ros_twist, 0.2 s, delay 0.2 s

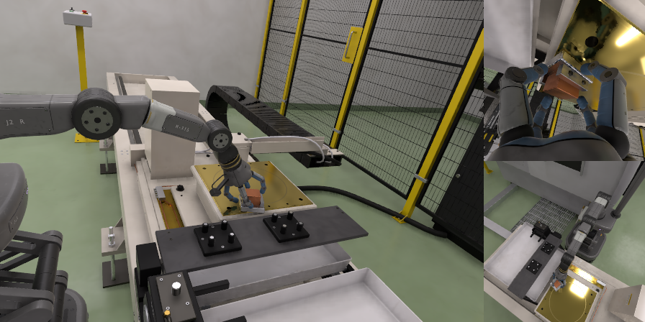R 688 11 320, 54 2 -84, 27 94 19, 67, tips 0 -40 123, 40 0 123, 0 40 123, -40 0 123. Camera 308 -660 785, 41 81 -42, 91 -39 14

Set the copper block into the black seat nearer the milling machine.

twist: {linear: {x: 0.000, y: 0.000, z: 0.000}, angular: {x: 0.00, y: 0.00, z: 0.00}}
gripper: {position: 0.033}
thumb: {thumb_x: 0.000, thumb_y: 0.035, thumb_z: 0.001}
index: {index_x: 0.042, index_y: 0.000, index_z: 0.002}
middle: {middle_x: 0.000, middle_y: -0.030, middle_z: 0.001}
ring: {ring_x: -0.006, ring_y: 0.000, ring_z: 0.001}
